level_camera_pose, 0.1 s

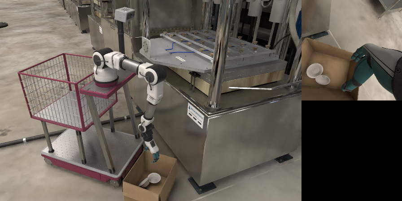R -5 1115 1251, -26 94 22, 71 34 -62, 83, tips 15 -3 124, 21 95 125, 4 96 126, -13 96 121. Camera 1537, 0 48 88, 100 0 0
R499779563474594522571534438083t500500500i500500500m500500500r500500500

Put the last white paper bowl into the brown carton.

R499772563474594523571534438083t500499500
